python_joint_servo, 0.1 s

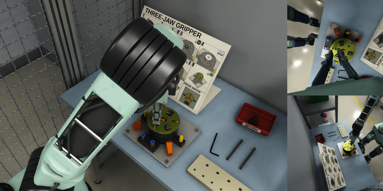R joints 49 30 64 122 -36 50 -86, 425 29 139, 1 0 -100, 84 54 0, 18. Torso joints 405. Base. Camera -28 -317 867, 50 45 -74, 67 -74 1
arm.servo_j([0.848, 0.531, 1.109, 2.121, -0.637, 0.869, -1.498])
arm.gripper.move(0.018)
torso.move(0.405)
base.move(0.000, 0.000, 0.000)

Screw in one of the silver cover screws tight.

arm.servo_j([0.916, 0.583, 1.209, 2.139, -0.714, 0.910, -1.787])
